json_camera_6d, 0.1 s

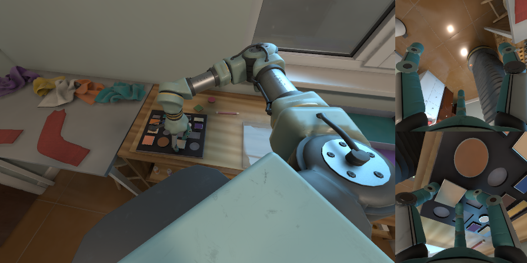R -80 30 667, 1 59 80, 14 -80 59, 44, tips 0 -53 147, 17 8 147, -18 6 147. L -647 168 194, 0 59 81, 20 -79 57, 142, tips 0 82 147, 71 -41 147, -71 -41 147. Base. Head -34 54. Camera 599, 0 -58 -81
{"right": {"position": [-0.080, 0.030, 0.667], "rotation": [-0.990, -0.106, 0.092, 0.140, -0.798, 0.587], "gripper": 0.044, "thumb": [0.000, -0.053, 0.147], "index": [0.017, 0.008, 0.147], "middle": [-0.018, 0.006, 0.147]}, "left": {"position": [-0.647, 0.168, 0.194], "rotation": [-0.979, -0.162, 0.120, 0.202, -0.795, 0.573], "gripper": 0.142, "thumb": [0.000, 0.082, 0.147], "index": [0.071, -0.041, 0.147], "middle": [-0.071, -0.041, 0.147]}, "base": [0.000, 0.000, 0.000], "head": [-0.589, 0.947]}

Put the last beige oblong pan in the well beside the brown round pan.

{"right": {"position": [-0.079, 0.030, 0.667], "rotation": [-0.990, -0.106, 0.092, 0.140, -0.795, 0.590], "gripper": 0.056, "thumb": [0.000, -0.052, 0.147], "index": [0.022, 0.020, 0.144], "middle": [-0.023, 0.016, 0.145]}, "left": {"position": [-0.647, 0.167, 0.194], "rotation": [-0.979, -0.163, 0.119, 0.202, -0.794, 0.573], "gripper": 0.142, "thumb": [0.000, 0.082, 0.147], "index": [0.071, -0.041, 0.147], "middle": [-0.071, -0.041, 0.147]}, "base": [0.000, 0.000, 0.000], "head": [-0.589, 0.947]}
